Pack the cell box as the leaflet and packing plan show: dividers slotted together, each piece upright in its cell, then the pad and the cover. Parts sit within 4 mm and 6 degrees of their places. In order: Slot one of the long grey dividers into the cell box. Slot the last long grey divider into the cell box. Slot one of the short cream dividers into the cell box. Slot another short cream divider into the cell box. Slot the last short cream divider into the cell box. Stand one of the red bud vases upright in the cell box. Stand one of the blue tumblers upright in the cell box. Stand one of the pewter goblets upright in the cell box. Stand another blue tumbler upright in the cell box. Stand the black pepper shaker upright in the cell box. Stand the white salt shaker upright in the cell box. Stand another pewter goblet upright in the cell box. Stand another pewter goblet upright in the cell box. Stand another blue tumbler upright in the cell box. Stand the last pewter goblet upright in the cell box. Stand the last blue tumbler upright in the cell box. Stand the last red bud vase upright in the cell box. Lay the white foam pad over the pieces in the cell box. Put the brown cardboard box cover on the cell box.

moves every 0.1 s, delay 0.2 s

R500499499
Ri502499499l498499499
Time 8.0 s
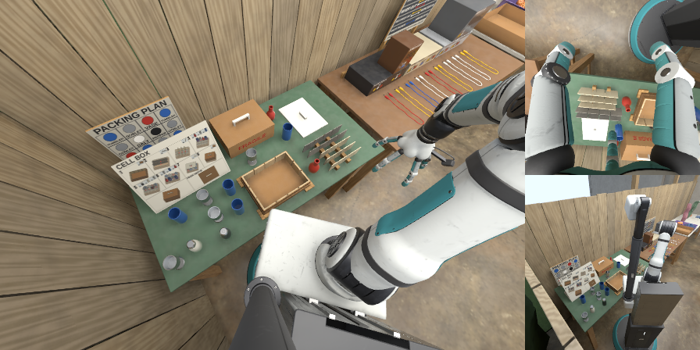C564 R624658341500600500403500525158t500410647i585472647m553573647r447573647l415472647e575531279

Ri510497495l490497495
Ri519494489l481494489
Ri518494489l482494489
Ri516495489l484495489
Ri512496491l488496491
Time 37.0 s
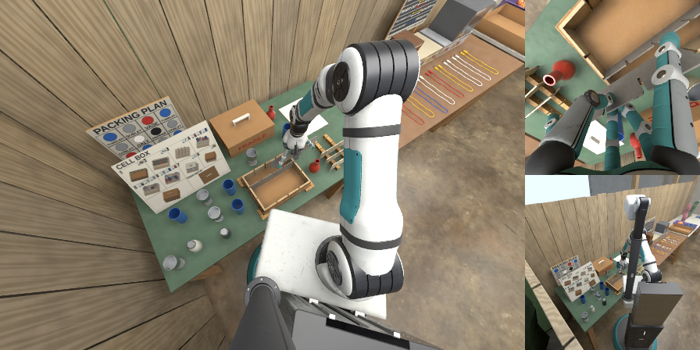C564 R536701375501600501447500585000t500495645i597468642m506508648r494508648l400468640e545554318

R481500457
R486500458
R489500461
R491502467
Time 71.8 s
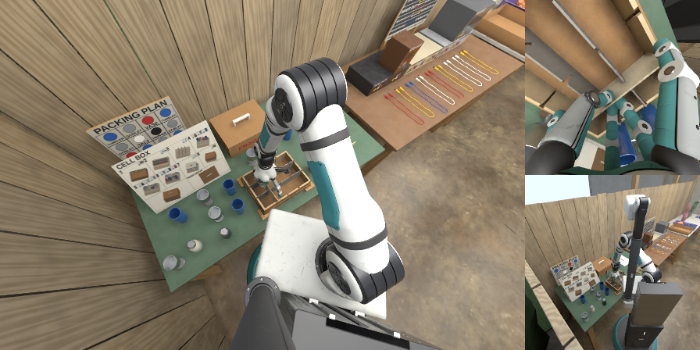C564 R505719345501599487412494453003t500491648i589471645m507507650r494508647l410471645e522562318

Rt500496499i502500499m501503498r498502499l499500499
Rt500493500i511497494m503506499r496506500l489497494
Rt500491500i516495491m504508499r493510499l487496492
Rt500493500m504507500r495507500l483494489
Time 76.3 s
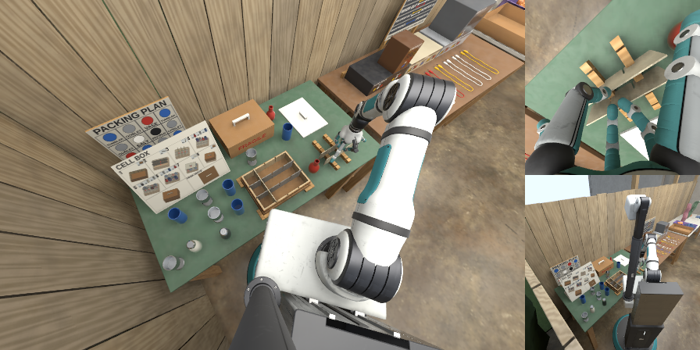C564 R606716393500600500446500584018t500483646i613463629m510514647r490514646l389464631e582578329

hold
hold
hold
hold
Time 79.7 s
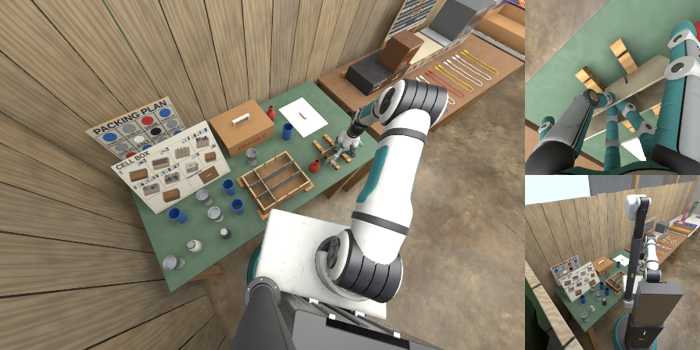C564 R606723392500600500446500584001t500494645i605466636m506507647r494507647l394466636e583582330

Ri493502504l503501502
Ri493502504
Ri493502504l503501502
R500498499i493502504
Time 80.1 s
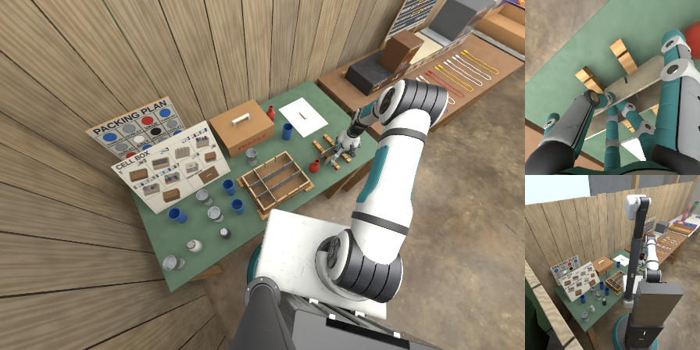C564 R606723392500600500446500584001t500494645i598468641m506507648r494507648l401468640e583582330

R500494499
R500489498
R500483497
R499479497
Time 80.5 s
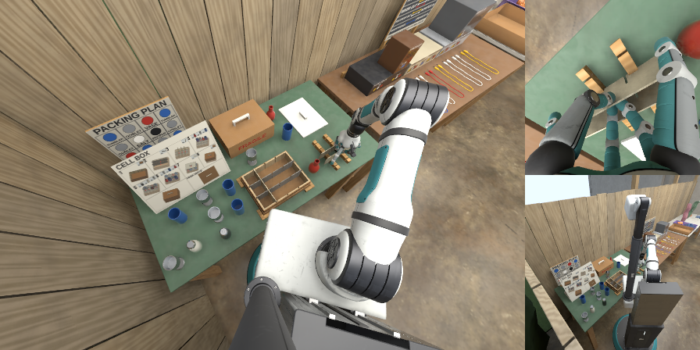C564 R606722392500600500446500584001t500494645i590471645m506507648r494507648l403469642e583581330

R499472497500499500500
R497467497500497500500
R494461497500493500500
R489460495500490500500
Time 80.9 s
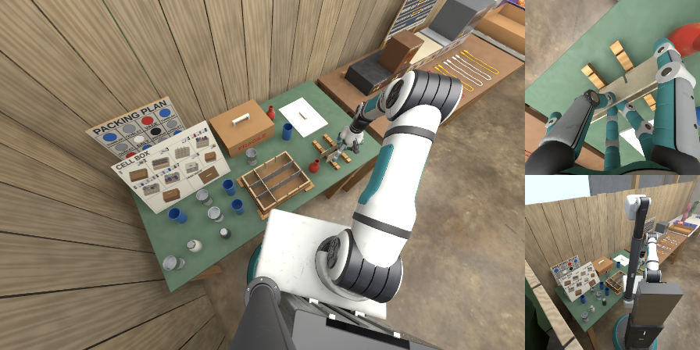C564 R606712391500600500445500584001t500494645i590471645m506508648r494507648l403469642e582574327

R483466492500487500500
R478477489500486500500
R473488486499484500500
R469496484499483500500
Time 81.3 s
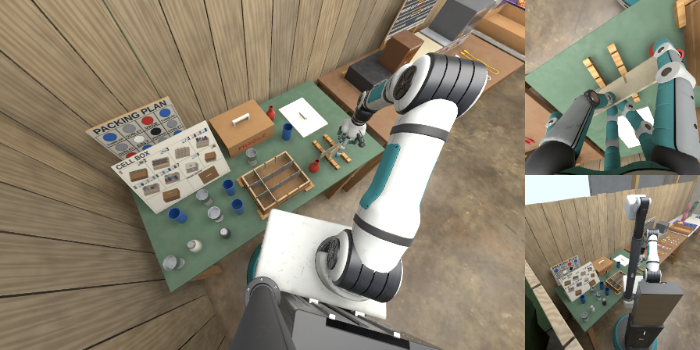C564 R600697389501600501433500574001t500494645i590471645m506508648r494507648l403469642e577562321

R466499483500482500500t500515490m490487490r511486489
R465499484500482501500
R464500484500482501500
R464501483500482500500
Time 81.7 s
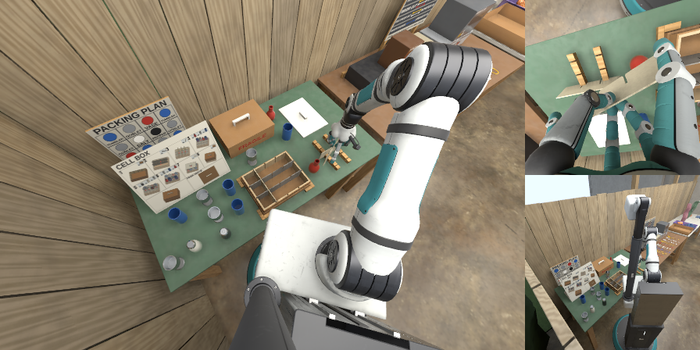C564 R586695383501600501416500554001t500494645i590471645m506508648r494508648l403469642e571555318

R463501483500482500500
R463501482500482500500
R463500482500483501500
R464499482499483501500
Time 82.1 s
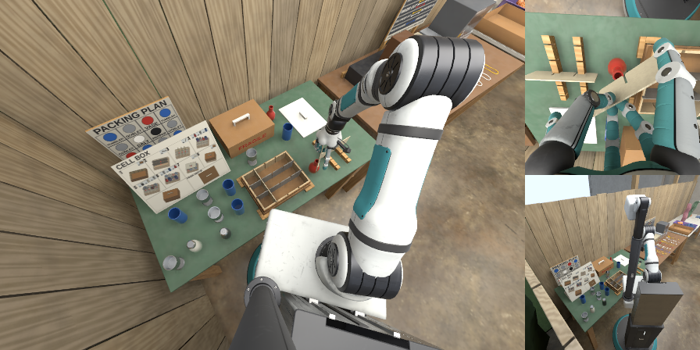C564 R570696376501600501404500529001t500494645i590471645m506508648r494508648l403469642e563551316

R465499482500482500500
R465500482500482500500m490488491
R464499483500482501500
R464498484500482501500
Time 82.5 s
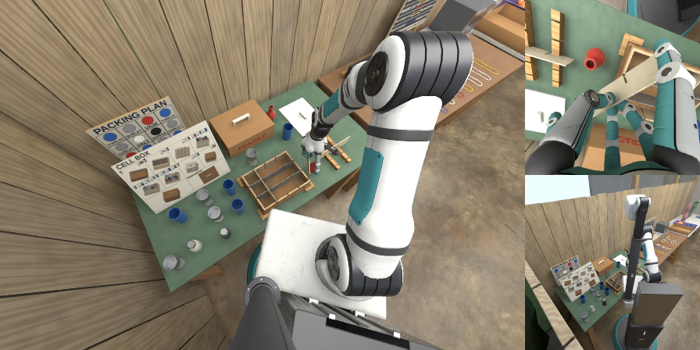C564 R554696369501600501400501503001t500494645i590471645m506508648r494508648l403469642e555548313

R464498483500482500500
R465499481500482500500
R468500483500483501500
R472501485499484501500
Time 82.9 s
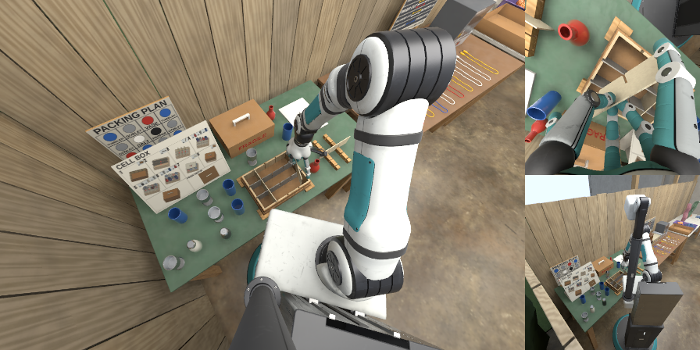C564 R538696362501600501403501476001t500494645i590471645m506508648r494508648l403469642e547546310

R473504486500486500500
R474507486500487500500
R479509488500489501500
R485510491500492501500
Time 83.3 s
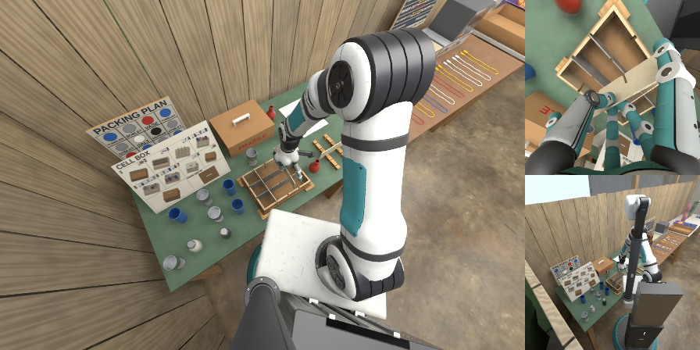C564 R525697356501600501411501455001t500494645i590471645m506508648r494508648l403469642e539545308

R492512494
R497512497500499500500
R499508499
R500504500
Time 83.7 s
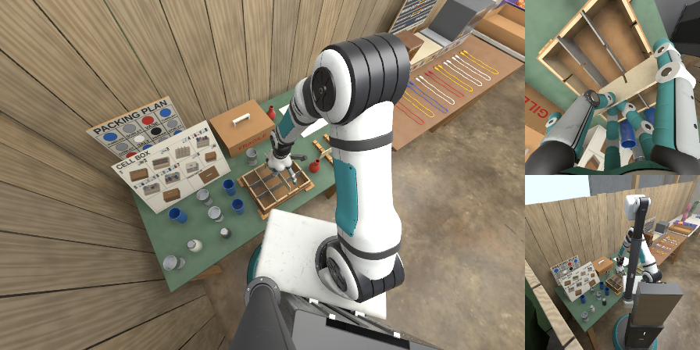C564 R519702353500600500416501446001t500494645i590471645m506508648r494508648l403469642e535548310

hold
R501500499
hold
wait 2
Rt500515490m490489492r512486489
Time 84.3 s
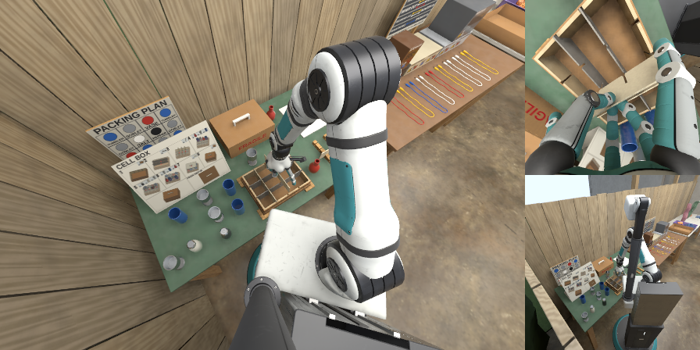C564 R519705353500600501416501446001t500494645i590471645m506508648r494508648l403469642e534550311

hold
hold
hold
R502500499499500502500
R502501499498499503500
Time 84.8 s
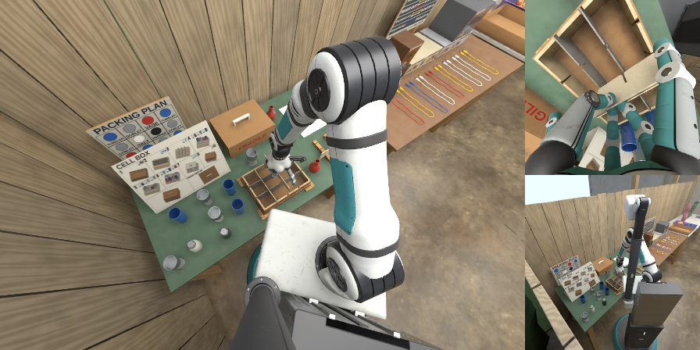C564 R519705353500600501416501446001t500495645i590471645m506508648r494508648l403469642e534550311

R503502500497499503500
R503503500497500504500
R503504500497500505500
R504504500497499505500
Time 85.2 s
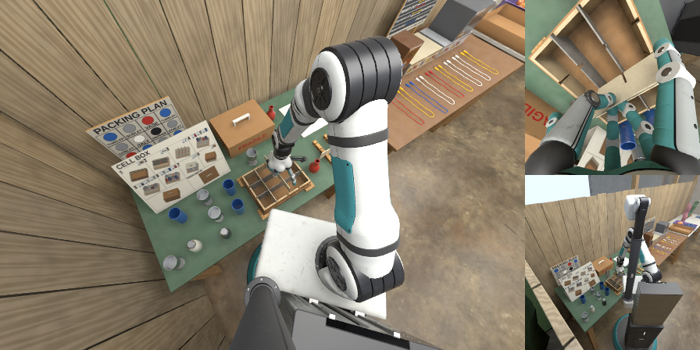C564 R519705353497600498416496445001t500495645i590471645m506508648r494508648l403469642e535550313

R503502500497499504500
R502501500
R501500499499500501500
hold
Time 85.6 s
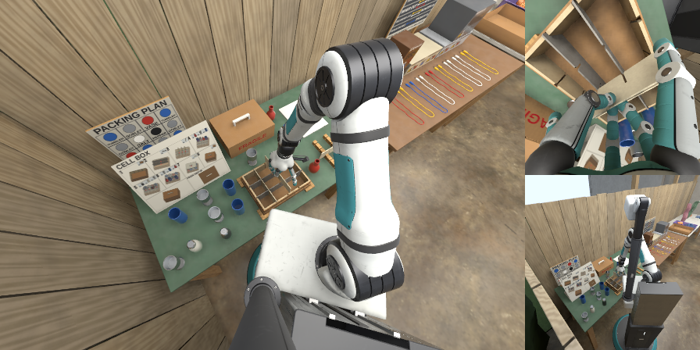C564 R520707354491599493417488445001t500495645i590471645m506508648r494508648l403469642e538553316

hold
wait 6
R500499498
R499499497
R499499496500501500500r512485488
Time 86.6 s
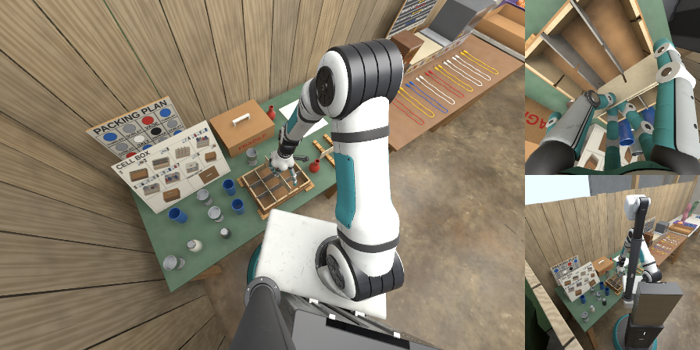C564 R520707354490599492417487445001t500495645i590471645m506508648r494508648l403469642e538553316

R499499496
R499499497
hold
R501500499
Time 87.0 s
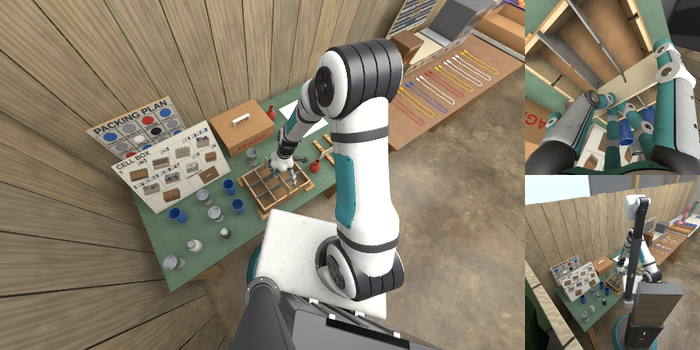C564 R519707353490599492417487446001t500495645i590471645m506508648r494508648l403469642e538553316

R501501499
hold
R500500499
R501501499
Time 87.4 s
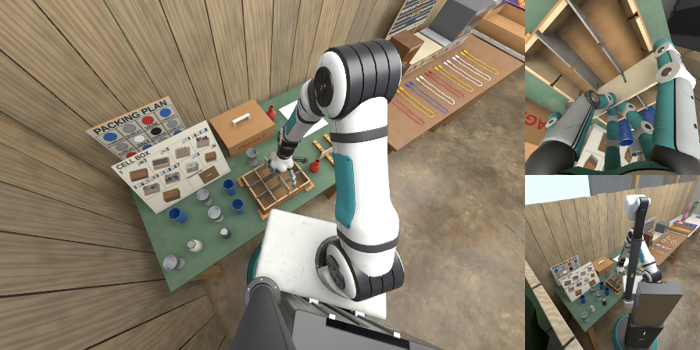C564 R519708352490599492417487446001t500495645i590471645m506508648r494508648l403469642e537553316

R501501499
R501501499
R500501499
R500501499
